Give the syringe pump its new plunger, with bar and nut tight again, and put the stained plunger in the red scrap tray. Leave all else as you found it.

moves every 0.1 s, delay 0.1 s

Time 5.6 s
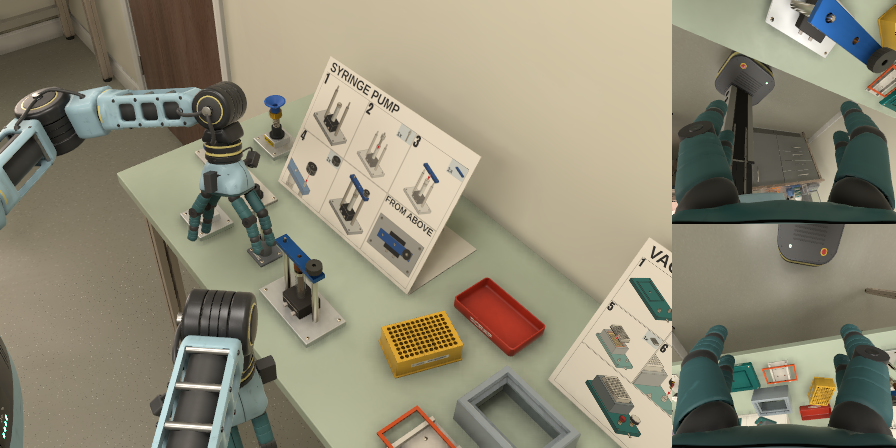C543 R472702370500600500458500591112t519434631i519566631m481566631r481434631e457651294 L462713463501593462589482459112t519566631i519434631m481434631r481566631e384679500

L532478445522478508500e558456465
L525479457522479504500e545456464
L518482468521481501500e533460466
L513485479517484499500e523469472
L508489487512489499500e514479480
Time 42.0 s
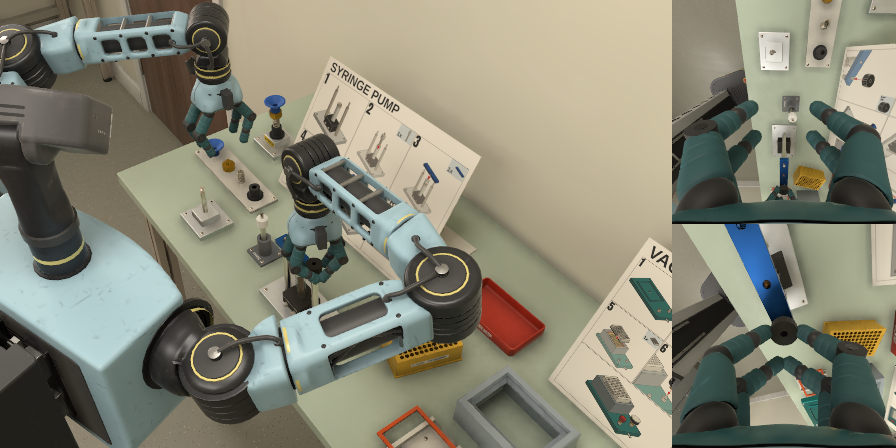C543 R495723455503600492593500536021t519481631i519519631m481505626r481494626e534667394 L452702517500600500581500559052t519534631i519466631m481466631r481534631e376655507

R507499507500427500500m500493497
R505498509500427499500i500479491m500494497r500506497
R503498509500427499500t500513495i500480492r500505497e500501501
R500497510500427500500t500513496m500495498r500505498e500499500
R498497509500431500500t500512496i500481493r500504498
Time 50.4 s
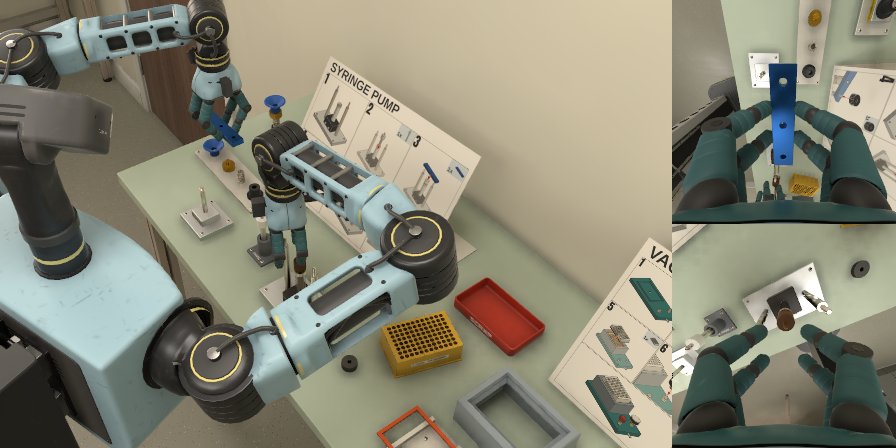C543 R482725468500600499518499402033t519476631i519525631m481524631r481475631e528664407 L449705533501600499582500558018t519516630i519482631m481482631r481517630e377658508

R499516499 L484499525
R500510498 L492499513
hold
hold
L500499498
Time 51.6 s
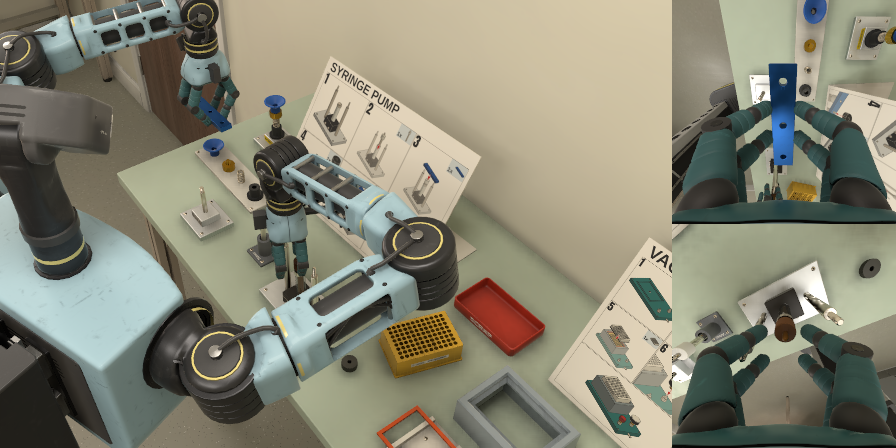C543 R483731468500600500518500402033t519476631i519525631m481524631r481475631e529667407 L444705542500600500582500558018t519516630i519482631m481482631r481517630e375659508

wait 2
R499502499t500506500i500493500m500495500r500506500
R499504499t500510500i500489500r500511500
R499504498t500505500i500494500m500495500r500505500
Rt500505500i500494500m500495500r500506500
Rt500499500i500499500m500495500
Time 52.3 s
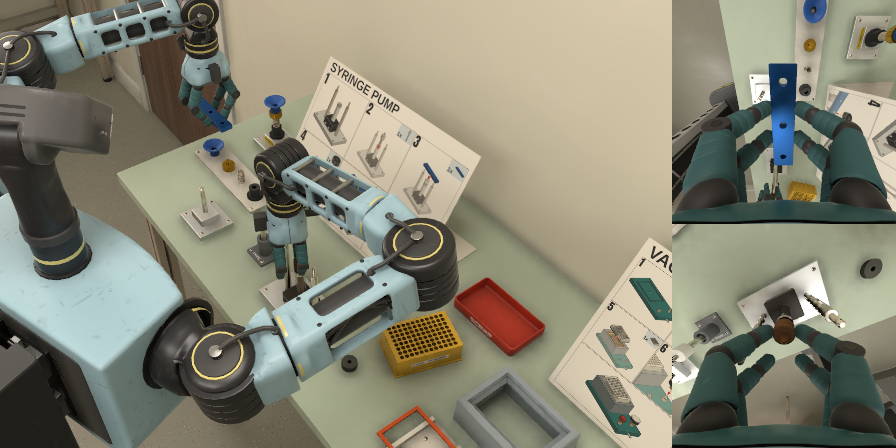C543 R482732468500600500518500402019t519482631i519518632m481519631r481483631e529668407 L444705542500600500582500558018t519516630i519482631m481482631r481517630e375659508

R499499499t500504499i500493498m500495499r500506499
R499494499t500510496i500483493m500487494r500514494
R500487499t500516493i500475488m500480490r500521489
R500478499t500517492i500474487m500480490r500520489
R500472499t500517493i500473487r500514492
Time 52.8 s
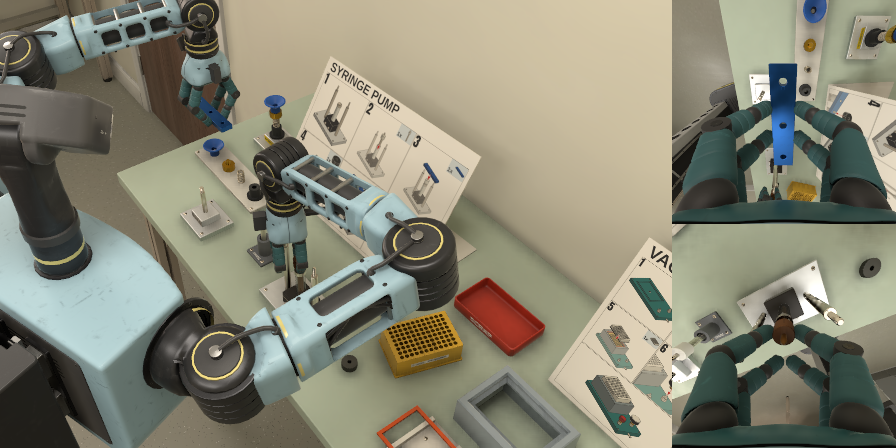C543 R482730468500600500518500402016t519484630i519516631m481507627r481495627e529667407 L444705542500600500582500558018t519516630i519482631m481482631r481517630e375659508

R499469499
R499468499
R499467499
R501466499
R507460499500503500500
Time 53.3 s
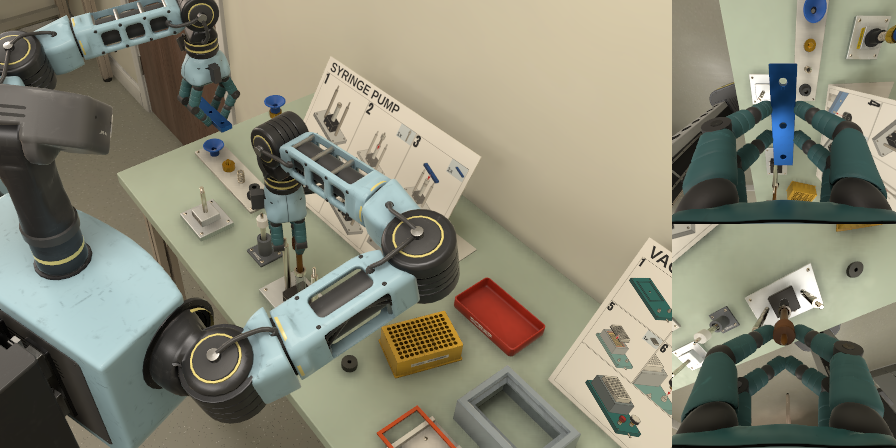C543 R482716468500600500518500402015t519484630i519516631m481506627r481495627e528661406 L444705542500600500582500558018t519516630i519482631m481482631r481517630e375659508

R517457499501507501500e501483488
R537469499503515503500
R557489499504522505500
R571505499505527506500
R577511499505529507500
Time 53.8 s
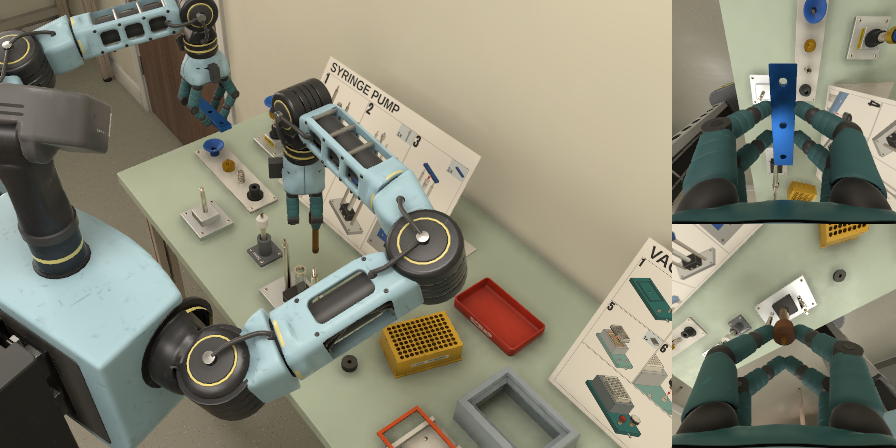C543 R496704468496600504500504400015t519484630i519516631m481506627r481495627e532660395 L444705542500600500582500558018t519516630i519482631m481482631r481517630e375659508

R577512499506529506500
R576512499506530506500
R574513499506530506500
R573513499505529506500
R571515500505528506500
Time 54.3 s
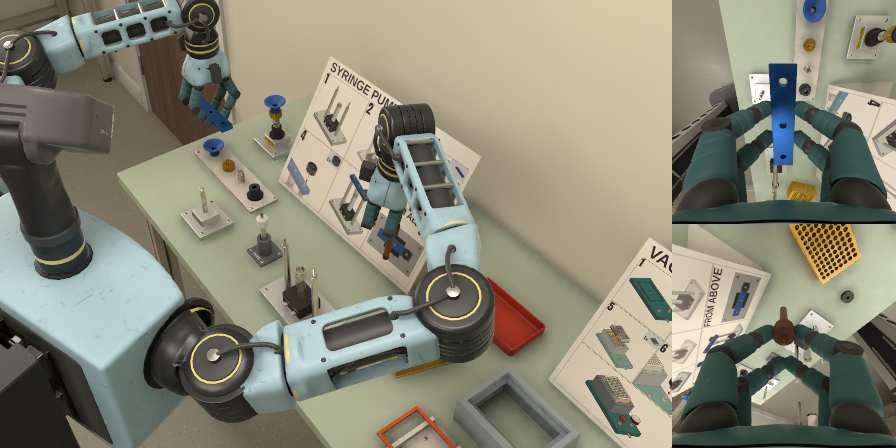C543 R525709468490598514461509409015t519484630i519516631m481506627r481495627e536666384 L444705541500600500582500558018t519516630i519482631m481482631r481517630e375659508

R568517500504527506500
R563520500504525506500e501509501
R558521500504524506500e500508504
R553522500504522506500
R549522500503521506500
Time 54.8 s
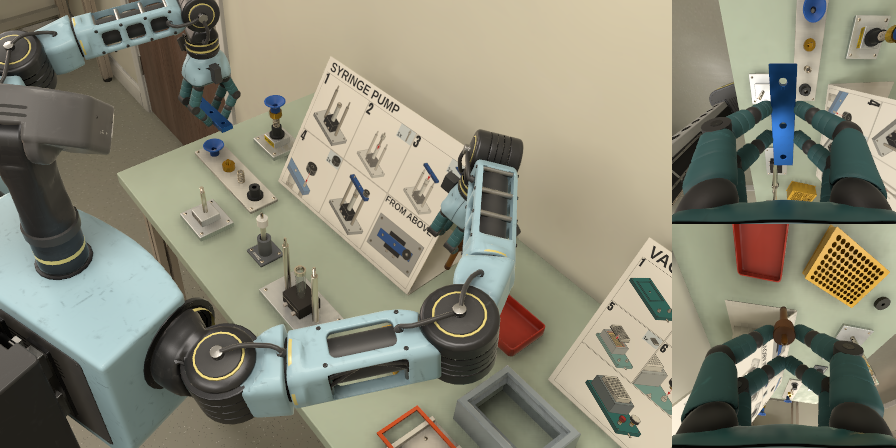C543 R557717468486596526425507434015t519484630i519516631m481506627r481495627e537671382 L444705541500600500582500558018t519516630i519482631m481482631r481517630e375659508

R546523500503520506500
R543522500503519506500
R534518500503515505500
R524513500502511503500
R512507500 L498499499
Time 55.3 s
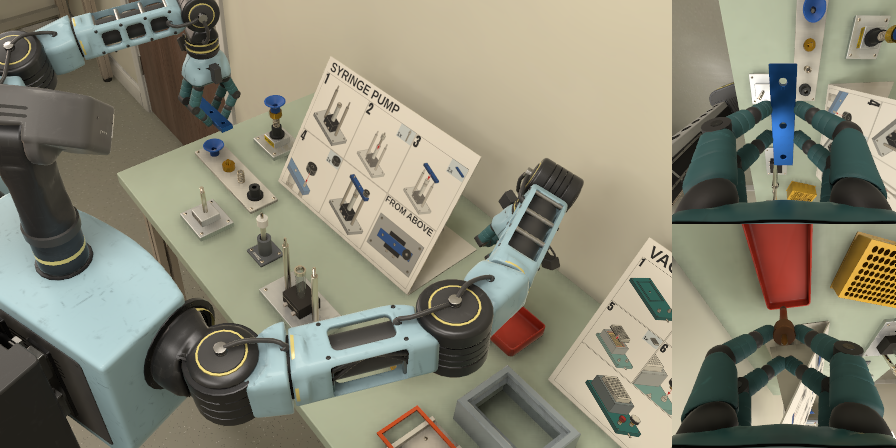C543 R575726468485593533411501455015t519484630i519516631m481506627r481495627e537675388 L444705541500600500582500558018t519516630i519482631m481482631r481517630e375659508

R504502500500503500500
hold
hold
hold
hold
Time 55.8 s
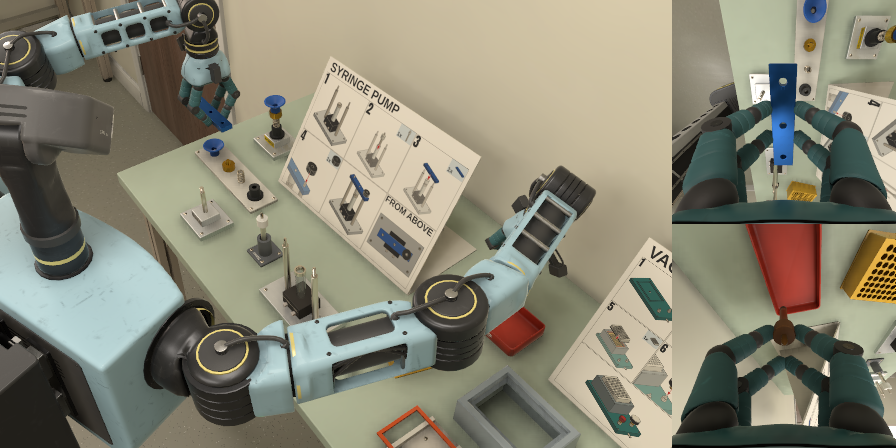C543 R578728468485593534408500460015t519484630i519516631m481506627r481495627e536676391 L444705541500600500582500558018t519516630i519482631m481482631r481517630e375659508

hold
hold
R497499499
Lt500485494m500526488r500477490
hold
R498499499
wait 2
R497504501
R496510502
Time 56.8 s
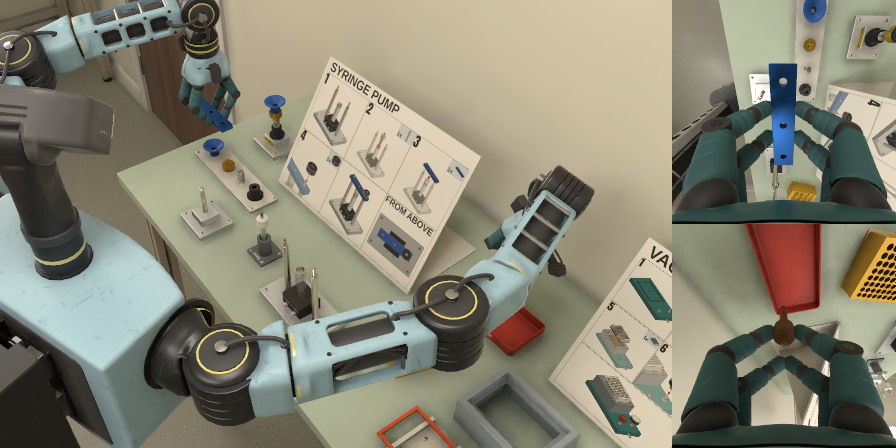C543 R578728469485593534408500460015t519484630i519516631m481506627r481495627e536676391 L444705541500600500582500558018t519516630i519482631m481483631r481517631e375659508

R494518505501499500500
R493523506
R494526504
R497525499500499500500
R501520491
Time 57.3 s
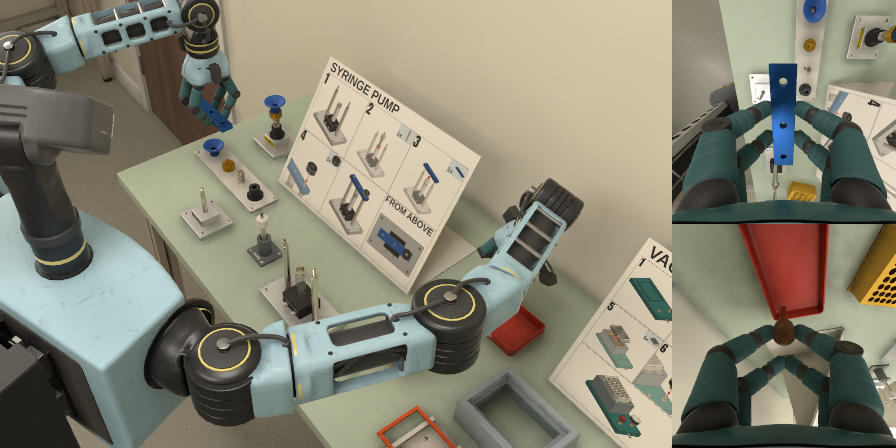C543 R576738471484593534409500459015t519484630i519516631m481506627r481495627e536680392 L444705541500600500582500558018t519516630i519482631m481483631r481517631e375659508

R505515485
R507512481
R507511480
R507513481
R507514483
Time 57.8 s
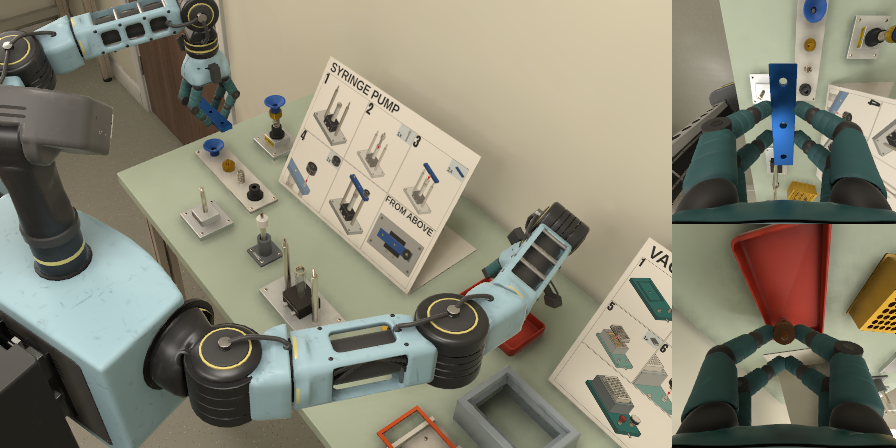C543 R579744464484593534409500458015t519485630i519516631m481506627r481495627e537683388 L444705541500600500582500558018t519516630i519482631m481483631r481517631e375659508

R506516484
R505517486
R503519488
R503519490
R501519492
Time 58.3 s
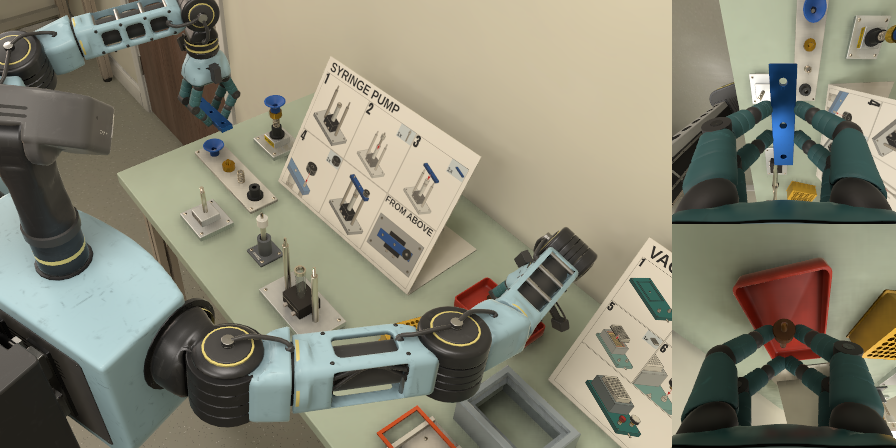C543 R582752458484593534409500458015t519485630i519516631m481506627r481495627e537686386 L444705541500600500582500558018t519516630i519482631m481483631r481517631e375659508

R501516494
R499510496
hold
R498500499
hold
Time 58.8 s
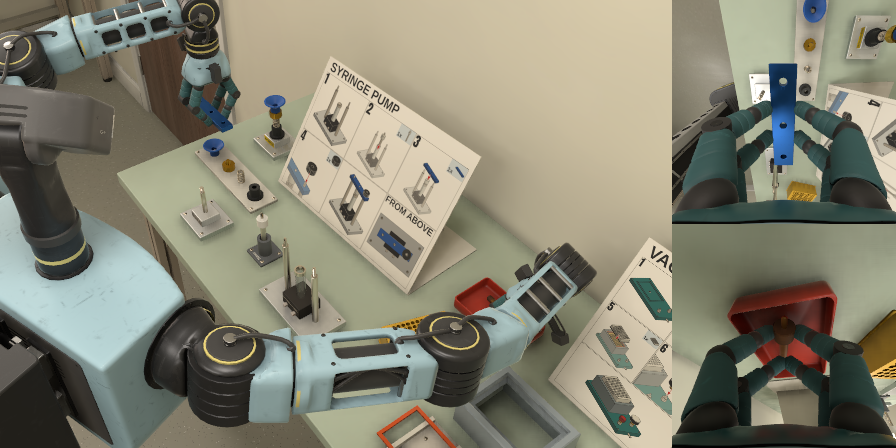C543 R582756457484593534409500458015t519485630i519516631m481506627r481495627e537688386 L444705541500600500582500558018t519516630i519482631m481483631r481517631e375659508

hold
R498498499t500512496i500479491m500490495r500510495
R499496499t500504499i500493498m500496499r500504499
R499491498t500499500i500501500m500501500r500499500
R500483497t500497500i500503500m500503500r500497500
R500469495t500495500i500505500m500505500r500495500
R500455493t500492500i500507499m500511502r500487502
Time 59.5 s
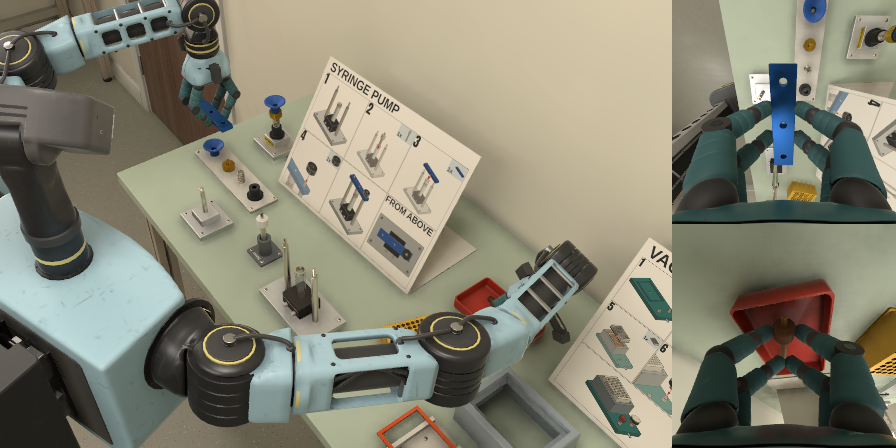C543 R582754457484593534409500458020t519482631i519518632m481508628r481494628e537687385 L444705541500600500582500558018t519516630i519482631m481483631r481517631e375659508

R491443495500496499500t500495500m500512503r500486503
R480437500500492498500i500503500m500511503r500488503
R464440509500487497500i500501500m500507502r500492502e501476488
R451448516500483496500m500504501e500478493
R441455522499480495500
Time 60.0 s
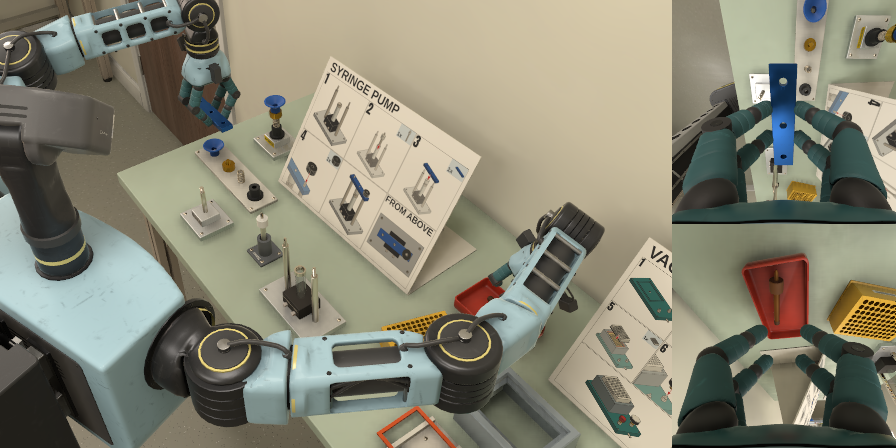C543 R576730457484593533414503450032t519476631i519524631m481522631r481478631e538676377 L444704541500600500582500558018t519516630i519482631m481483631r481517631e375659508

R438460524499478494500m500502500
R435464525499478494500r500499500
R433469525499478494500
R431475526498478495500
R429482527497477495500
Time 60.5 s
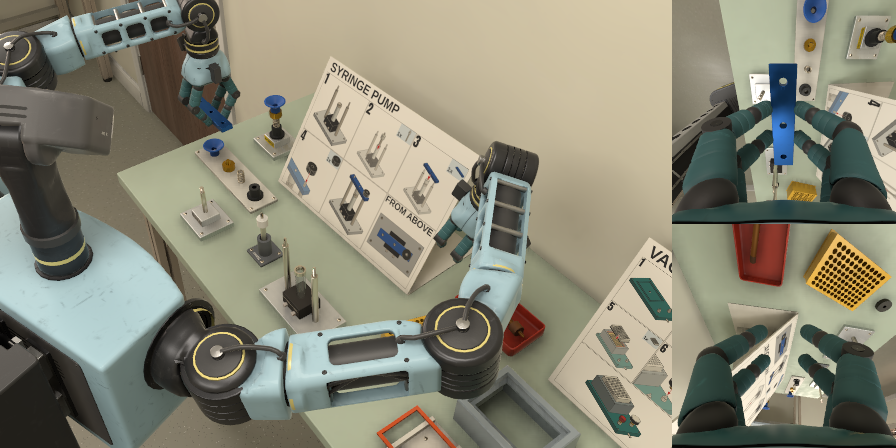C543 R549714468484595527434510426032t519476631i519524631m481524631r481476631e537670380 L444705541500600500582500558018t519516630i519482631m481483631r481517631e375659508

R428488528497478494500
R428494528496478494500e489488541
R428498528496479494500e486489543
R428500528496479494500e482490547
R428501528496480494500e477491550
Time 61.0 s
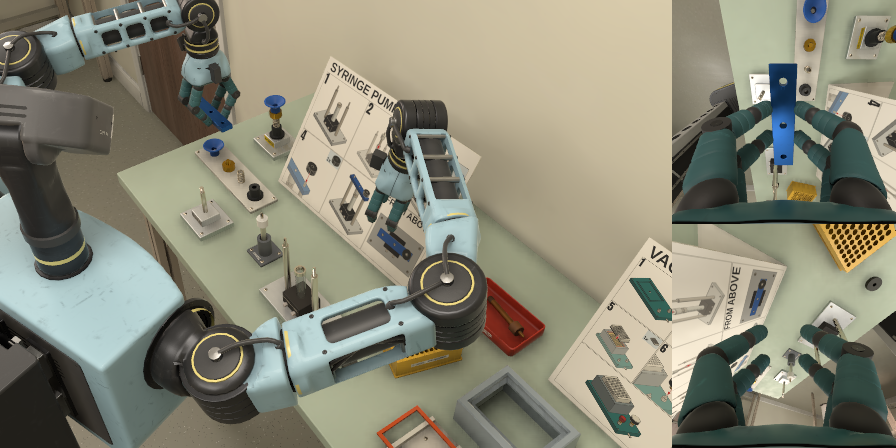C543 R519710480486598516462510408032t519476631i519524631m481524631r481476631e533665397 L444705542500600500582500558018t519516630i519482631m481483631r481517631e375659508

R428502527496480494500
R428502527496480494500
R428502527497479494500
R429501527497479494500
R430502526497480494500
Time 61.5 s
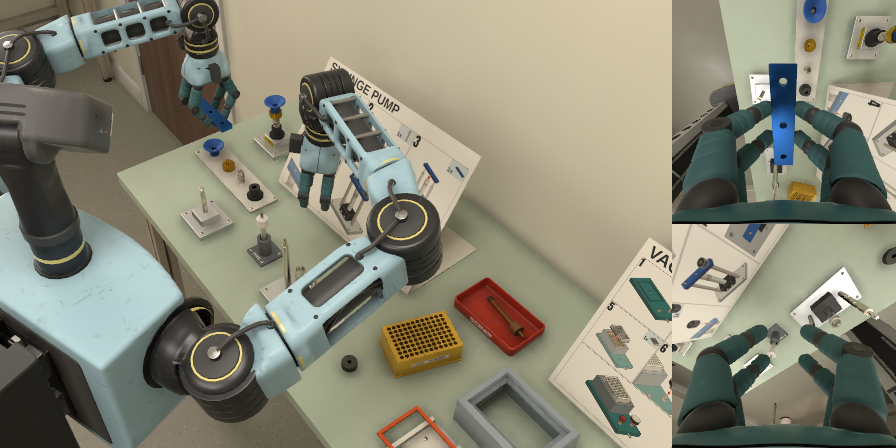C543 R489711493493600506492505400032t519476631i519524631m481524631r481476631e518662420 L444705542500600500582500558018t519516630i519482631m481483631r481517631e375659508

R433508525497481494500
R440517522498483495500
R457531515499488496500
R476541508500493498500
R492545502
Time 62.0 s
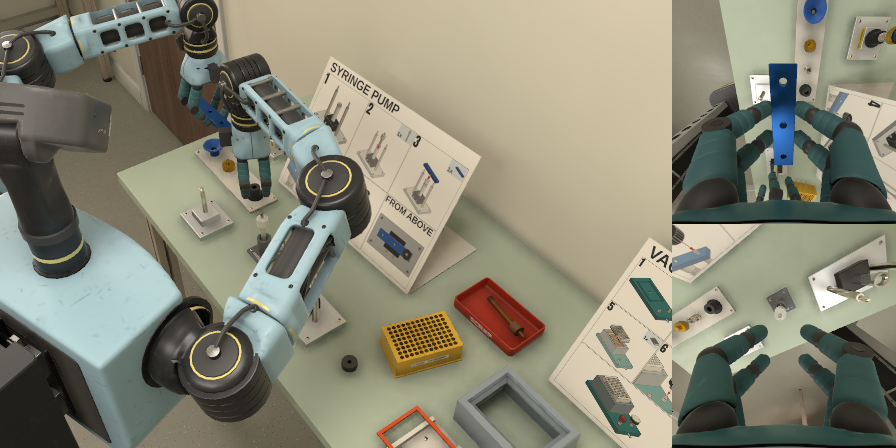C543 R464718503500600499517499402032t519476631i519524631m481524631r481476631e499666435 L443705542500600500582500558018t519516630i519482631m481483631r481517631e375659508

R500543499
R502537498
R501530498
R500523498
R499518498
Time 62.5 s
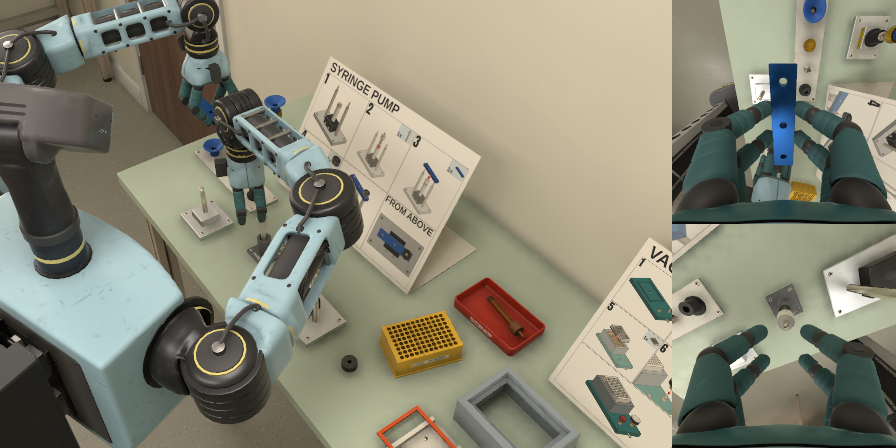C543 R463734503500600500519500402032t519476631i519524631m481524631r481476631e499672436 L444705542500600500582500558018t519516630i519482631m481483631r481517631e375659508

R500511498
Li500526487m500526487
hold
hold
hold
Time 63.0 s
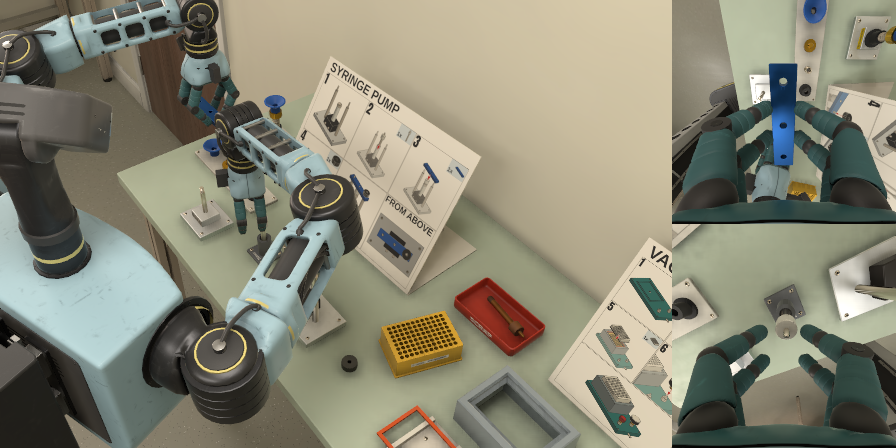C543 R463739503500600500519500402032t519476631i519524631m481524631r481476631e499674436 L444705542500600500582500558018t519516630i519482630m481483631r481517631e375659508

hold
hold
R502500498
hold
R502500497
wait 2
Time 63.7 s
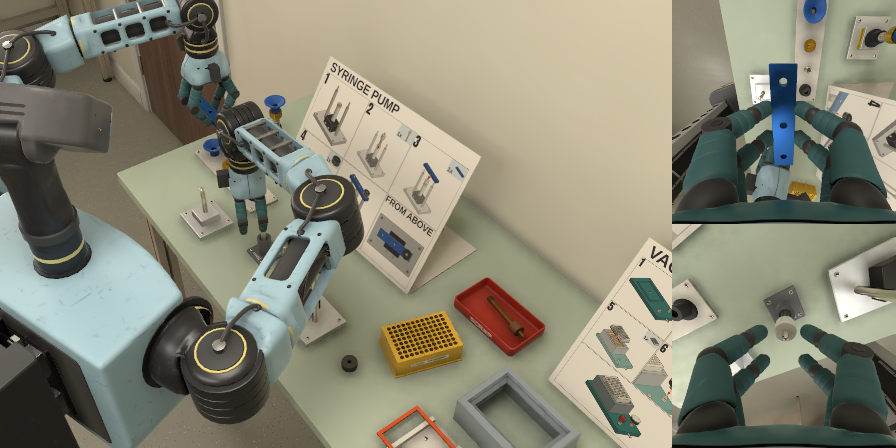C543 R463739503500600500519500402032t519476631i519524631m481524631r481476631e500674436 L444705542500600500582500558018t519516630i519482630m481483631r481517631e375659508

hold
R501500499t500504500i500495500m500496500r500505500
R501502499t500502500i500498500m500498500r500502500
R501503498t500506498i500489497m500489497r500511497
R501503498t500504500i500495500m500496500r500505500
R501502498m500496501
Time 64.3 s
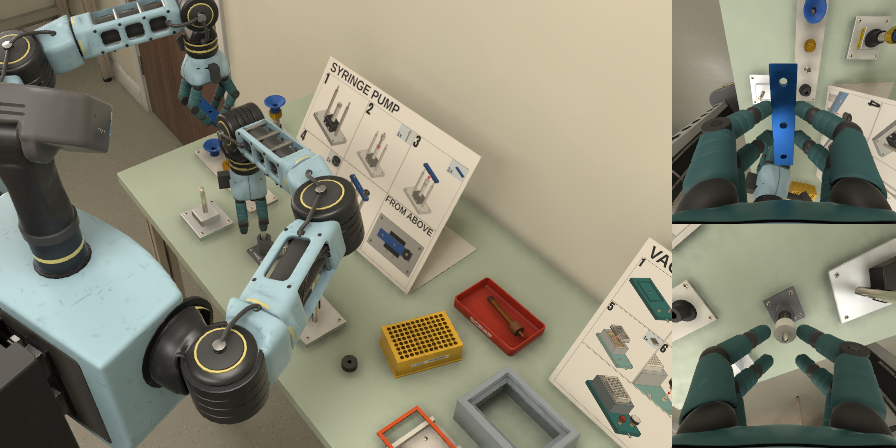C543 R463740503500600500519500402020t519481630i519517630m481517630r481483630e500675436 L444705542500600500582500558018t519516630i519482630m481483631r481517631e375659508

Rt500497501i500503501m500498501r500502501
R500500498m500497501
R500499498t500505499i500492498m500494498r500507498
R500494498t500513496i500481493m500485493r500515493
R500487498t500503500i500497500m500499500r500500501
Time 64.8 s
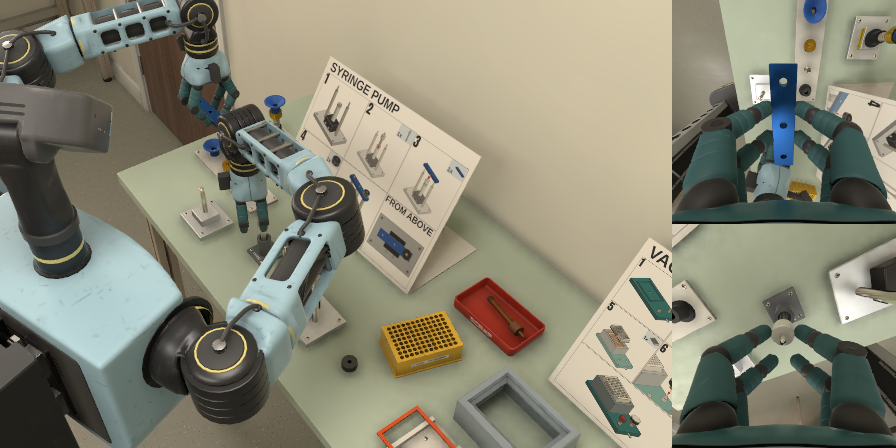C543 R463740503500600500519500402017t519482630i519516630m481511629r481490629e500675436 L444705542500600500582500558018t519516630i519482630m481483631r481517631e375659508

R500479498t500503499i500495498m500497499r500502499
R500472498t500509497i500485494m500491497r500508497
R501467498t500515493i500476488m500481490r500519489
R500463498r500517491
R500455498t500516494i500476489m500484492r500516492
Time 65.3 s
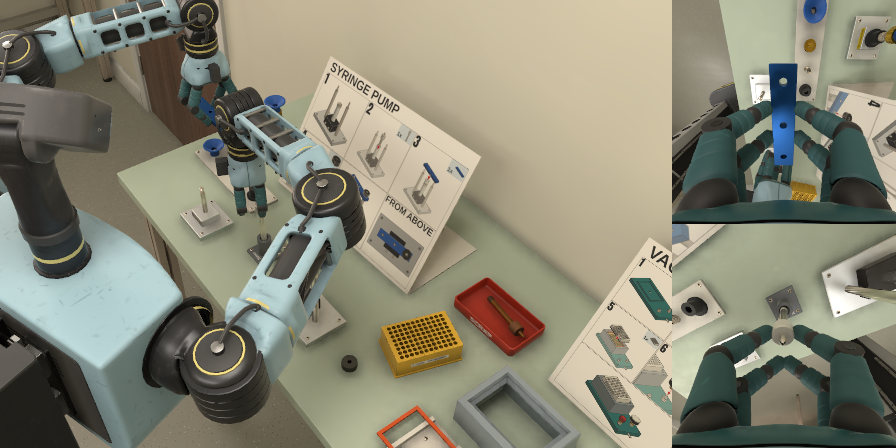C543 R463729503500600500519500402016t519483630i519515630m481505627r481495627e500669435 L444705542500600500582500558018t519516630i519482630m481483631r481517631e375659508

R501446498r500516492
R502438494t500515495
R505436489i500475488m500484491r500516491
R512446477
R519459465499500500500
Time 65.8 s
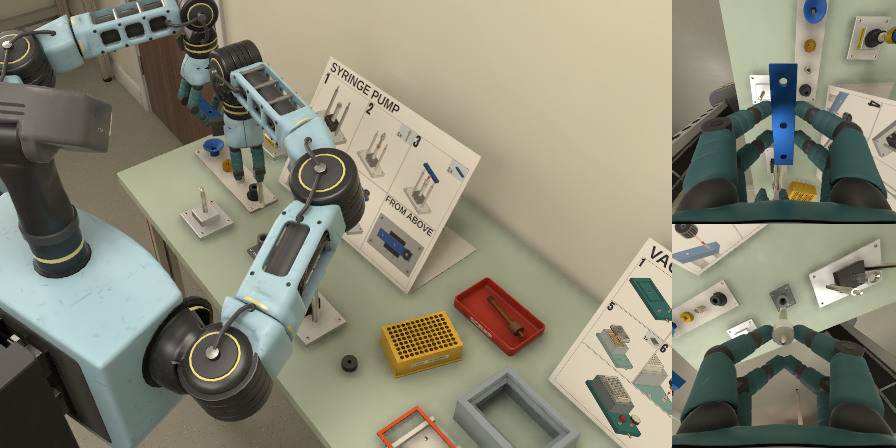C543 R465704500500600501519501402015t519483630i519515630m481505628r481495628e501658432 L444705542500600500582500558018t519516630i519482630m481483631r481517631e375659508

R524476456e536485470
R526488452
R527496451
R526499451
R525501452
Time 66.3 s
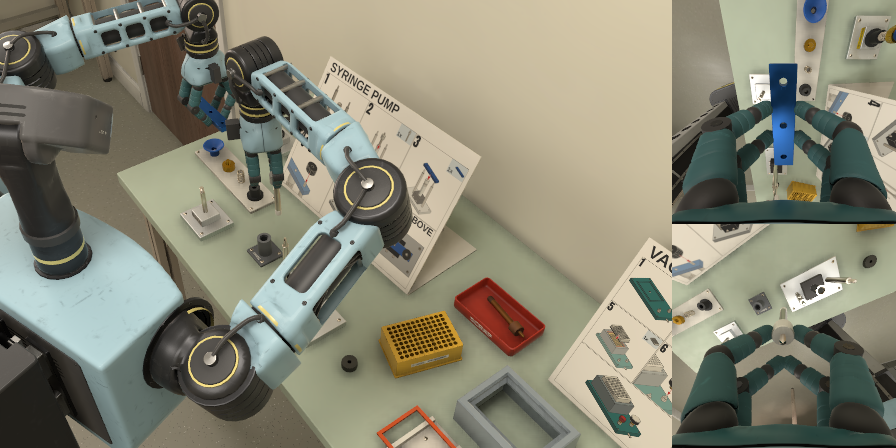C543 R475698481500600501519501402015t519483630i519515630m481505628r481495628e517654417 L444705542500600500582500558018t519516630i519482630m481483631r481517631e375659508

R524505455
R519514465
R513523476
R506529487
R502530494
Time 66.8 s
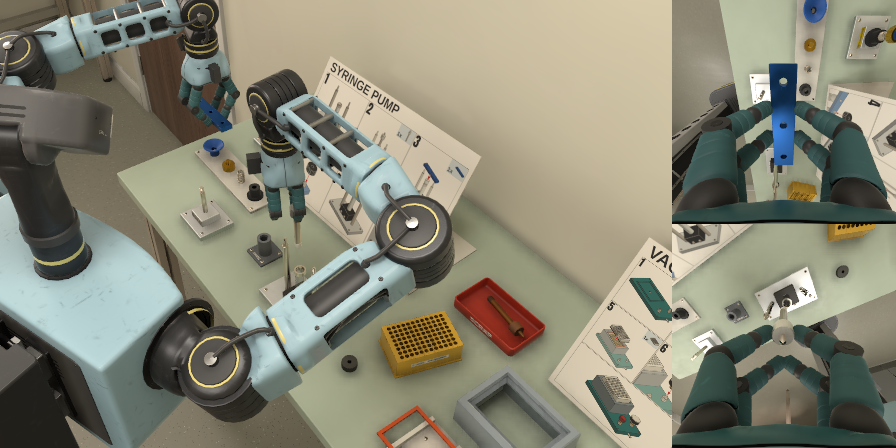C543 R483704468500600500519500402015t519483630i519515630m481505628r481495628e527658406 L444705541500600500582500558018t519516630i519482630m481483631r481517631e375659508

R500525497
R499520498
R500512498
hold
hold
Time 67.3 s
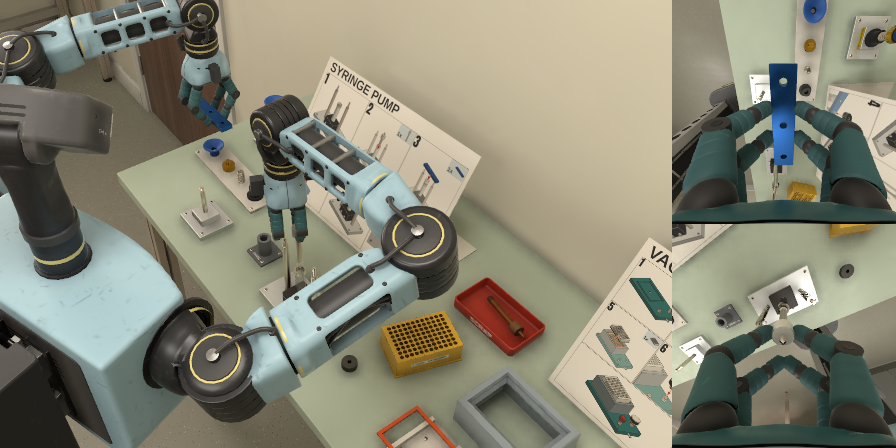C543 R483712467500600500519500402015t519483630i519515630m481505628r481495628e528661406 L444705542500600500582500558018t519516630i519482630m481483631r481517631e375659508

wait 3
R499499499
hold
R499500499
hold
hold
R500502498
R500505498
R500508498
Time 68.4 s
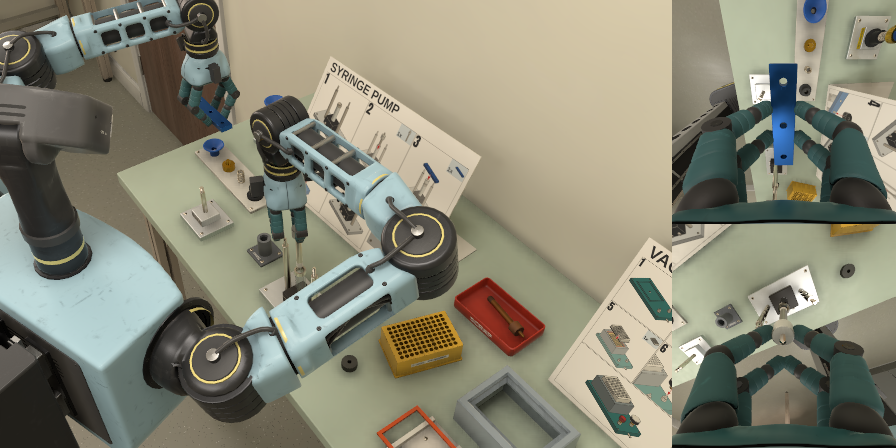C543 R483713468500600500519500402015t519483630i519515630m481505628r481495628e528662406 L444705542500600500582500558018t519516630i519482630m481483631r481517631e375659508

R500509498
R500510498
R499511499
R499514499501500500500
R499518499
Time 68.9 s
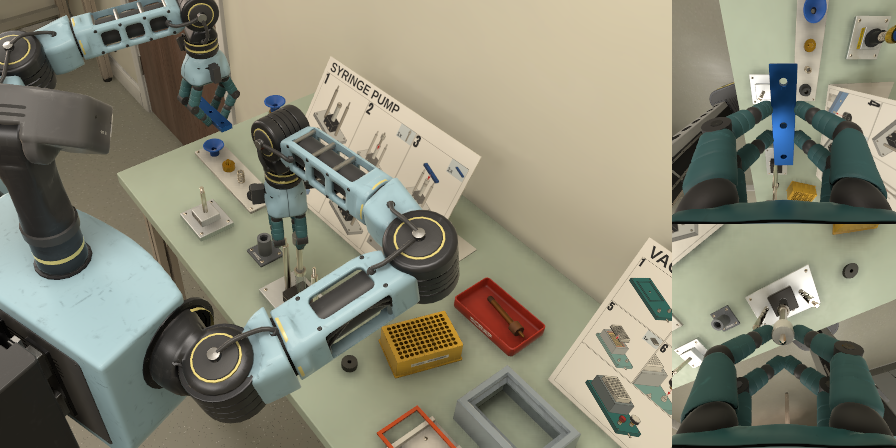C543 R483717468500600500519500402015t519483630i519515630m481505628r481495628e528664406 L444705542500600500582500558018t519516630i519482630m481483631r481517631e375659508

R500521498
R500522498
R500522498
R500521499
R500518499e500506502
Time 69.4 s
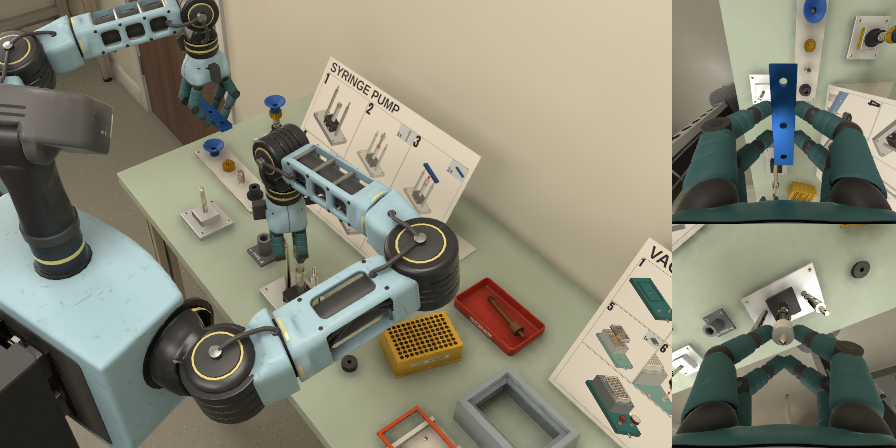C543 R483726467500600500519500402015t519483630i519515630m481505628r481495628e529668407 L444705542500600500582500558018t519516630i519482630m481483631r481517631e375659508

R499514499e500502501
R499510499e500502501
R499508498
hold
R500502499
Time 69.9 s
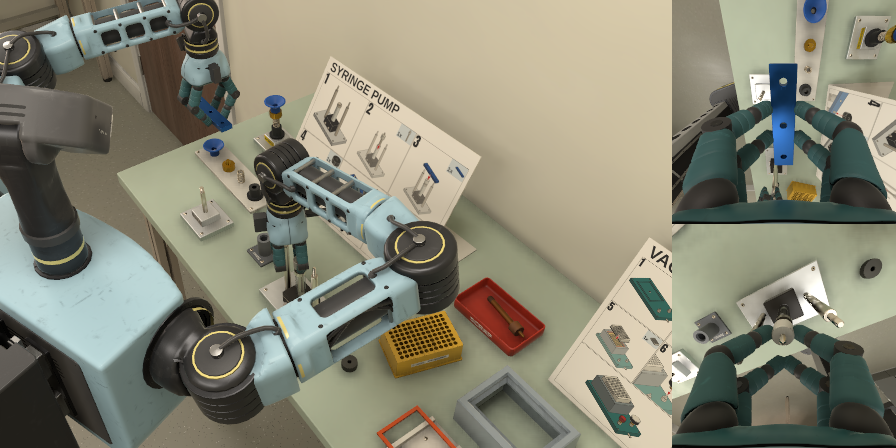C543 R482732467500600500519500402015t519483630i519515630m481505628r481495628e529669407 L444705542500600500582500558018t519516630i519482630m481483631r481517631e375659508

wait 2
R500501499t500508497i500487495m500492496r500508496
R500499499t500499500i500499500m500501500r500501500
R500493499t500498500i500502500m500502500r500498500
R500486499t500496500i500504500m500504500r500496500
R500475499t500490500i500510500m500515501r500485501
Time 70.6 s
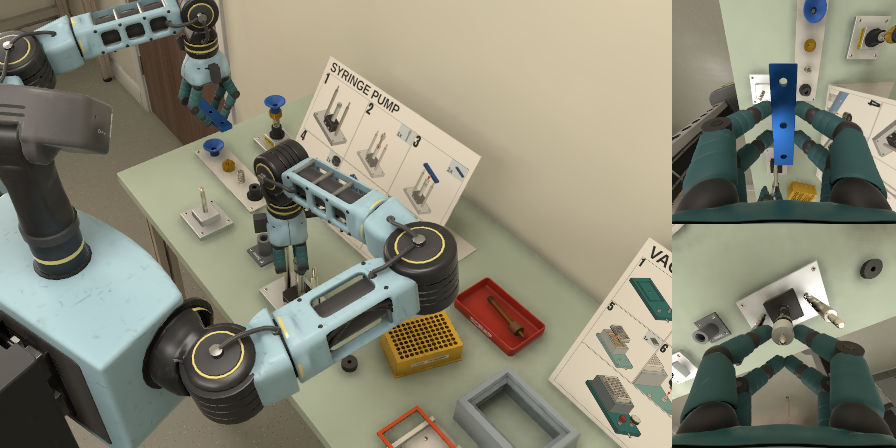C543 R483731468500600500519500402020t519481630i519517631m481508628r481493628e529668407 L444705542500600500582500558018t519516630i519482630m481483631r481517631e375659508

R500467497t500482500i500520500m500524502r500475502 L500499497
R505458491499496500500t500487500i500515500m500522502r500477502 L502499493
R512455481499491501500t500493500m500515501 L507499486
R524467465498482501500i500503500m500508501r500492501 L515500473
R535485449498474501500 L524501460
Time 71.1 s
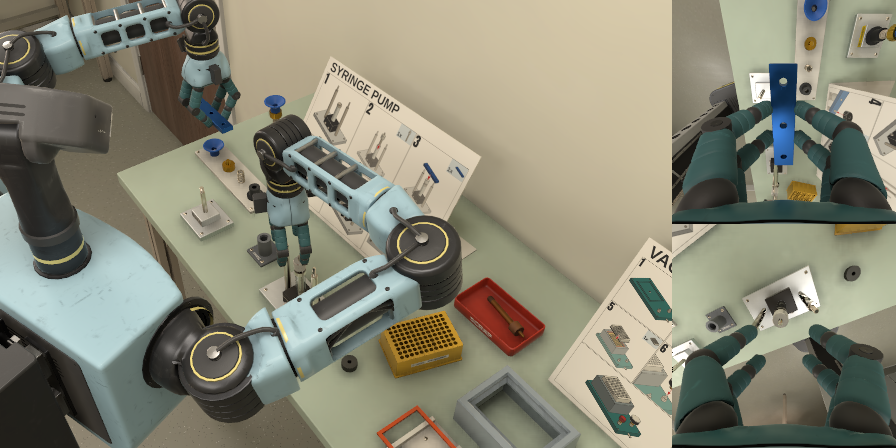C543 R484717465500600500523500403052t519465630i519534631m481531631r481469630e530664403 L445705540500600500582500558018t519516630i519482630m481483631r481517631e375659508

R543498439497469501500 L532501448
R546505436497467501500 L537501440
R543515439497465501500m500501500r500499500 L538502435500500501500
R537526446497463501500 L538503434
R525540461496464501500e500519455 L538503435e537491489
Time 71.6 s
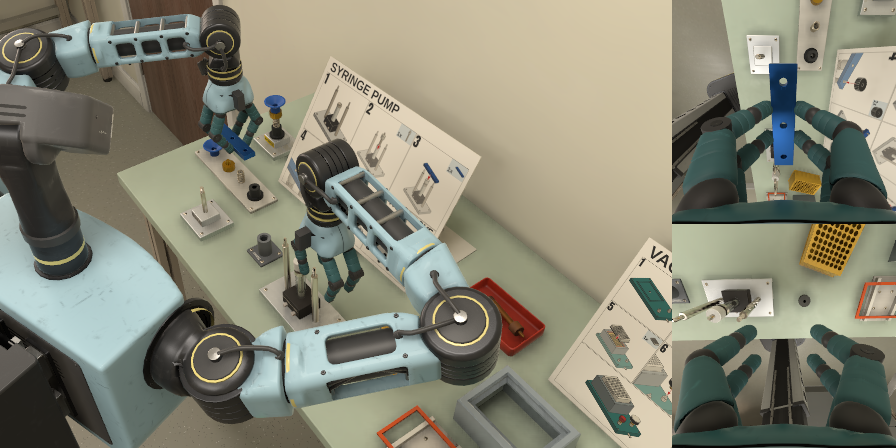C543 R502716439498600498566499425053t519465631i519535631m481534631r481465631e538671370 L459706516499600501582500558018t519516630i519482630m481483631r481517631e385657506

R515550476496467501500e500517473 L538503436500501500500
R507556488497471501500e500516491 L538503436
R502557495498473502500e501516500 L537503436
R500556498499475502500 L537503436
R498553499499477501500 L536506439
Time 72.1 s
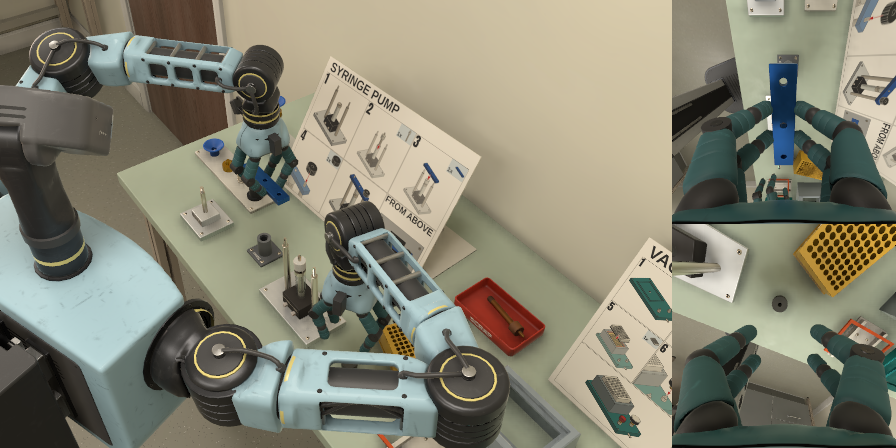C543 R508738431498600492593499462053t519465631i519535631m481535631r481465631e537678365 L476707488498600502582501557018t519516631i519482630m481483631r481517631e403653499

R498542499499482501500 L530514448500500500500
R498530499500487500500 L523522461
R498515500 L514527475
R498506500501497500500 L508528485
L503524492
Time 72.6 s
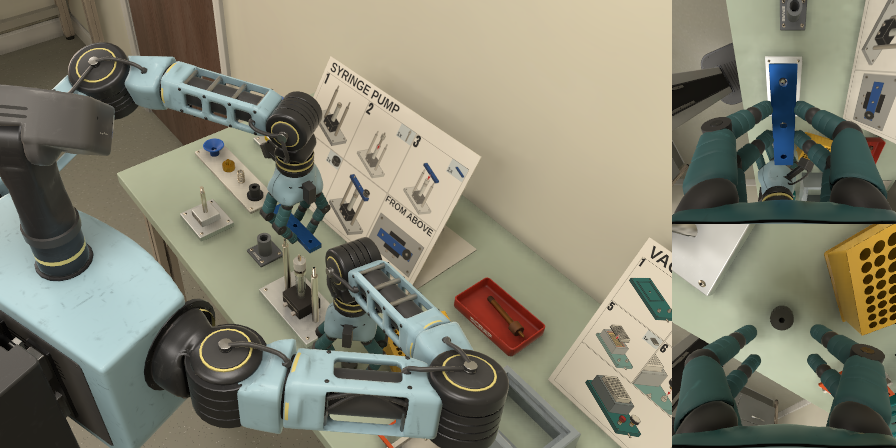C543 R508753431498600491599500484053t519465631i519535631m481535631r481465631e538682367 L487715469497600502582501557018t519516631i519482630m481483631r481517631e415656491

L501520495
L500511497
hold
hold
hold
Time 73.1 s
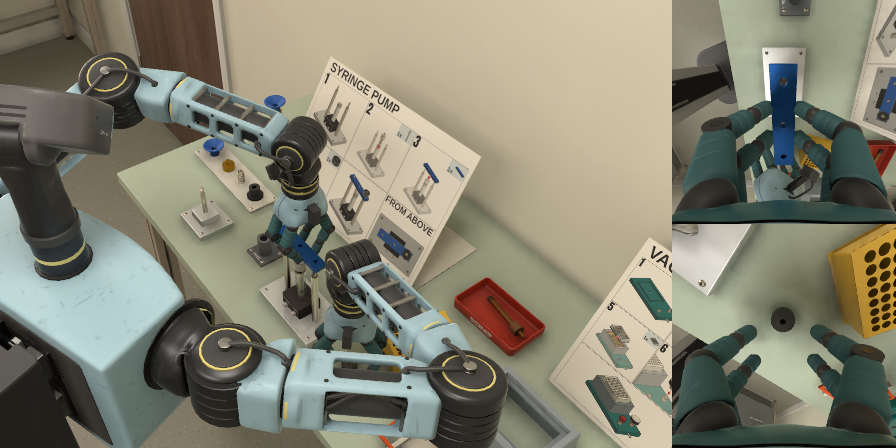C543 R508753431498600491599500484053t519465631i519535631m481535631r481465631e538682367 L488722468498600502582501557018t519516631i519482630m481483631r481517631e417659491

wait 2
R498500500
R497499501 L498500501
hold
R498499500
L498499500
hold
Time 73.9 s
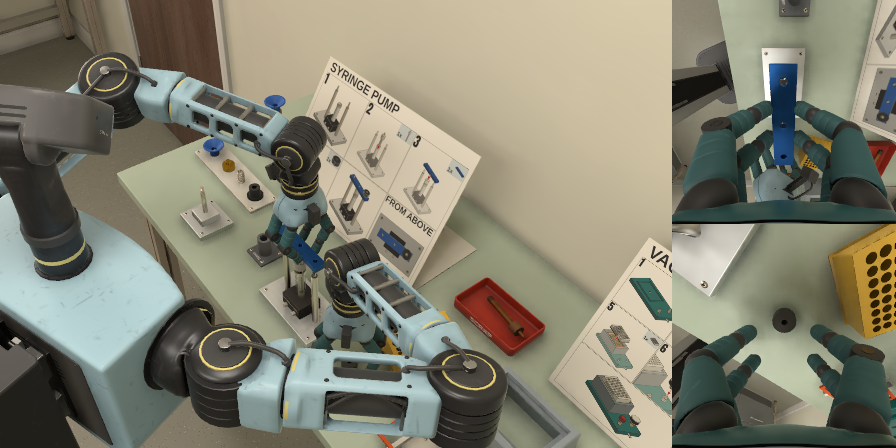C543 R508753431498600491599500484053t519465631i519535631m481535631r481465631e538682367 L488722468498600501582501557018t519516631i519482630m481483631r481517631e416659492

hold
L498500499
L497502499500501500500
L497503499
L498504499
L498505499
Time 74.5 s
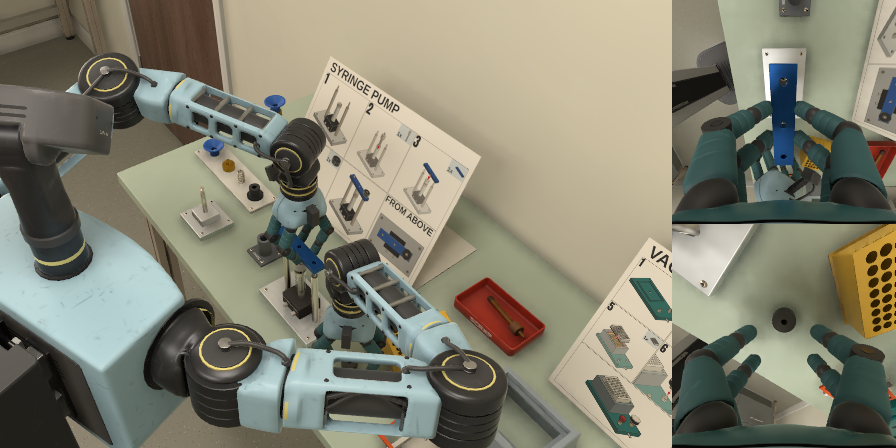C543 R508753431498600491599500484053t519465631i519535631m481535631r481465631e538682367 L488723468498600502582501557018t519516631i519482630m481483631r481517631e416659492

L498505499
L498505499
L498505500
L498506500
L499506500
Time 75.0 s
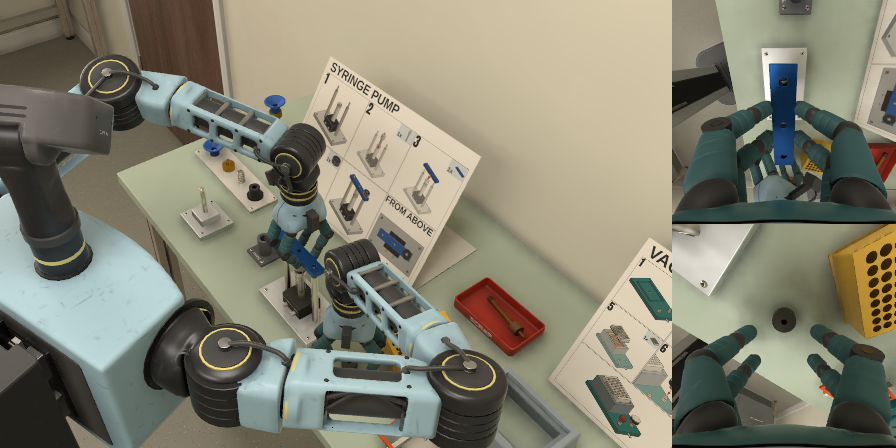C543 R508753431498600491599500484053t519465631i519535631m481535631r481465631e538682367 L488725468498600502582501557018t519516631i519482630m481483631r481517631e417660492

L499505499
L499505499
L498505499
L498505499
L499504500
